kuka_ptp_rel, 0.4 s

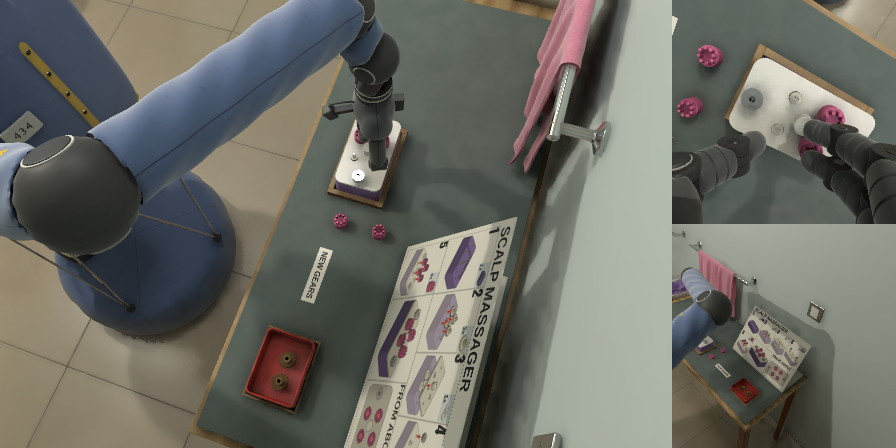R joints 120 -4 -108 89 -70 30 59, 688 254 119, 0 0 -100, -57 82 0, 32, tips 0 -28 176, 15 27 178, -15 27 178. Torso joints 480. Camera 942 -239 1114, -23 30 -93, 87 48 -5

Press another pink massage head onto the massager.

PTP_REL {A1 1.88, A2 3.60, A3 -2.50, A4 4.56, A5 3.03, A6 0.67, A7 -14.43}
GRIP(32.8)
